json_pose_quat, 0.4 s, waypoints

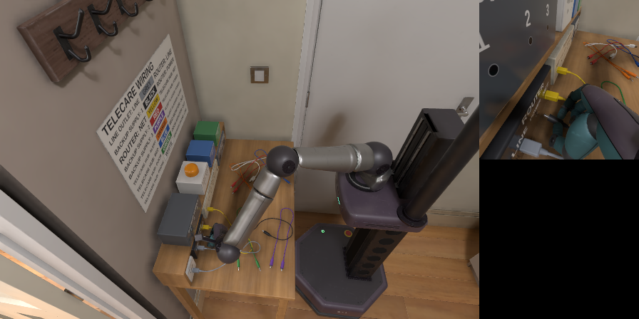R 649 205 822, 50 -2 -86, -4 -100 1, 1, tips 18 35 106, 19 56 108, 7 45 63, -10 43 55, -22 42 50. Base. Camera 394 685 1845, 14 -67 -73, -99 -13 -6
{"arm": {"position": [0.649, 0.205, 0.822], "rotation": [0.008, 0.965, -0.018, 0.261], "gripper": 0.001, "thumb": [0.018, 0.035, 0.106], "index": [0.019, 0.056, 0.108], "middle": [0.007, 0.045, 0.063], "ring": [-0.010, 0.043, 0.055], "little": [-0.022, 0.042, 0.050]}, "base": [0.000, 0.000, 0.000]}

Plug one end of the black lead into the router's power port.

{"arm": {"position": [0.652, 0.205, 0.822], "rotation": [0.007, 0.964, -0.017, 0.264], "gripper": 0.000, "thumb": [0.018, 0.040, 0.104], "index": [0.020, 0.050, 0.105], "middle": [0.007, 0.046, 0.063], "ring": [-0.011, 0.043, 0.056]}}
